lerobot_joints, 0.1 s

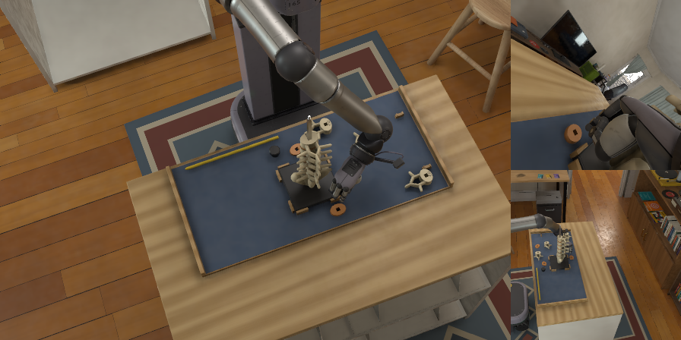R joints 94 -9 33 68 76 83 -36, 562 -64 844, 19 -32 -93, 47 -80 37, 0, tips 18 37 68, 15 39 104, 5 37 63, -8 34 56. Torso joints 808. Base. Camera 1181 -386 2475, -43 8 -90, 33 94 -7
{"j1.pos": 94.1, "j2.pos": -9.2, "j3.pos": 33.3, "j4.pos": 67.9, "j5.pos": 75.8, "j6.pos": 82.9, "j7.pos": -36.1, "grip.pos": 0, "thumb_x.pos": 17.7, "thumb_y.pos": 37.4, "thumb_z.pos": 67.6, "index_x.pos": 14.8, "index_y.pos": 39.4, "index_z.pos": 104.4, "middle_x.pos": 5.4, "middle_y.pos": 36.6, "middle_z.pos": 62.7, "ring_x.pos": -8.1, "ring_y.pos": 33.8, "ring_z.pos": 56.0, "t1.pos": 807.7, "forward.pos": 0.0, "left.pos": 0.0, "turn_left.pos": 0.0}

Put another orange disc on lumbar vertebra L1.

{"j1.pos": 89.3, "j2.pos": -9.5, "j3.pos": 31.2, "j4.pos": 63.1, "j5.pos": 74.0, "j6.pos": 80.7, "j7.pos": -35.8, "grip.pos": 0, "thumb_x.pos": 17.5, "thumb_y.pos": 37.4, "thumb_z.pos": 67.5, "index_x.pos": 14.7, "index_y.pos": 39.8, "index_z.pos": 105.1, "middle_x.pos": 5.4, "middle_y.pos": 36.6, "middle_z.pos": 62.6, "ring_x.pos": -8.0, "ring_y.pos": 33.8, "ring_z.pos": 55.9, "t1.pos": 807.7, "forward.pos": 0.0, "left.pos": 0.1, "turn_left.pos": 0.0}
